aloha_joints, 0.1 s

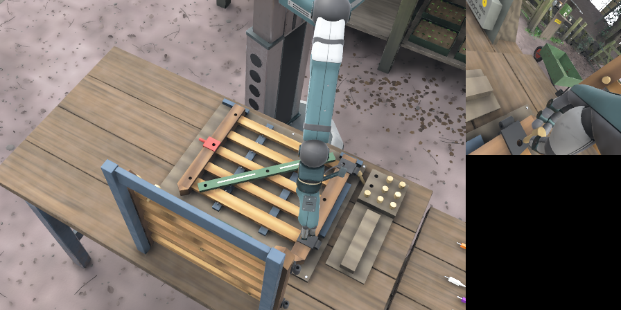R joints 52 70 59 14 0, 524 -580 115, 0 0 -100, 61 -79 0, 9, tips 15 36 123, 24 59 125, 6 61 124. Torso joints 797. Base. Camera 787 -1114 1397, -38 37 -85, 70 72 0
[0.916, 1.227, 1.030, 0.244, 0.000, 0.09, 0.015, 0.036, 0.123, 0.024, 0.059, 0.125, 0.006, 0.061, 0.124, 0.797, 0.000, 0.000, 0.000]

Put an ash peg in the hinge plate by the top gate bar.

[0.916, 1.225, 1.033, 0.239, -0.001, 0.00, 0.015, 0.046, 0.120, 0.023, 0.055, 0.124, 0.005, 0.054, 0.122, 0.797, 0.000, 0.000, 0.000]
